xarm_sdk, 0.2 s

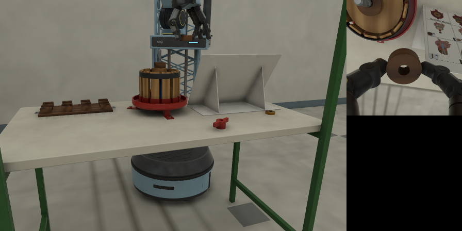R 632 166 1082, -2 3 -100, -63 78 3, 47, tips 0 -37 175, 30 94 176, 0 33 177, -30 94 176. Base. Camera 1792 330 1063, -95 -17 -28, -19 98 2
arm.set_servo_cartesian([632.4, 166.2, 1081.9, 178.1, 0.1, -141.1])
arm.set_gripper_position(263)
arm.move_thumb(0.0, -37.0, 175.3)
arm.move_index(30.3, 94.2, 176.3)
arm.move_middle(0.0, 33.5, 177.3)
arm.move_ring(-30.3, 94.4, 176.3)
base.move(0.0, 0.0, 0.0)

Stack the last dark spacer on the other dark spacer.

arm.set_servo_cartesian([615.1, 107.2, 1066.7, 178.3, -0.3, -146.6])
arm.set_gripper_position(181)
arm.move_thumb(0.0, -21.9, 171.5)
arm.move_index(30.3, 94.0, 176.3)
arm.move_middle(0.0, 12.8, 172.0)
arm.move_ring(-30.3, 94.0, 176.5)
